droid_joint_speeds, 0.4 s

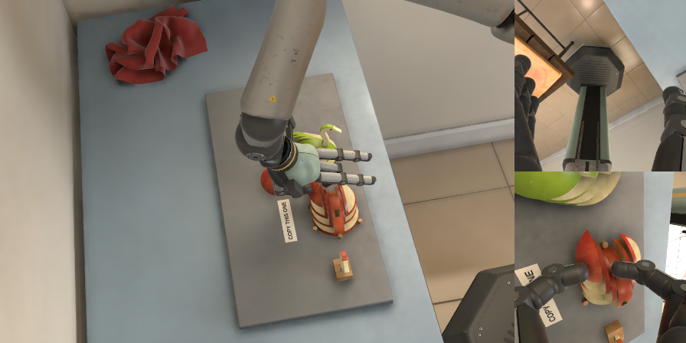R joints -42 123 -22 102 -32 34 -16, 250 -531 49, -34 26 -91, -56 72 41, 20, tips 0 -20 128, 23 102 129, 0 18 131, -23 101 131. L joints 126 7 -107 95 -74 35 -92, 485 -19 333, 0 0 -100, 0 -100 0, 126, tips 0 76 145, 23 -74 147, 0 -74 147, -23 -74 147. Torso joints 783. Base. Camera 883 -119 1270, -41 -36 -84, -57 82 -8

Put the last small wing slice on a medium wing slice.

[0.08, -0.01, -0.12, -0.01, 0.01, 0.02, -0.07, 0.84, 0.000, 0.000, 0.000, 0.000, 0.000, 0.000, 0.000, 0.000, 0.000, 0.000, 0.000, 0.000, 0.00, 0.00, 0.00, 0.00, 0.00, 0.00, 0.00, 0.00, 0.000, 0.000, 0.000, 0.000, 0.000, 0.000, 0.000, 0.000, 0.000, 0.000, 0.000, 0.000, 0.000, 0.000, 0.000, 0.000]
